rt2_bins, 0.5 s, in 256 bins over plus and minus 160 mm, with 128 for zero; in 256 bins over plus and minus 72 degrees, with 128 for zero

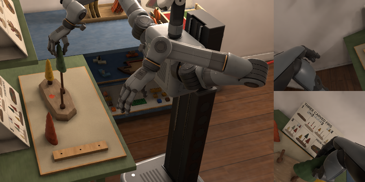R 493 -309 288, 1 2 -100, 100 -3 1, 21, tips 16 25 124, 25 62 125, 6 62 125, -14 43 56. L 416 314 417, 0 0 -100, -96 -28 0, 96, tips 17 13 122, 29 -106 123, 6 -107 125, -18 -107 121. Camera 964 1304 1297, -40 -70 -59, -89 46 5

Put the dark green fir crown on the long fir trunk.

0 128 128 127 128 128 128 194 126 116 131 129 136 130 128 134 130 128 128 128 128 128 128 128 128 128 0 128 128 128 128 128 128 128 128 128 128 128 128
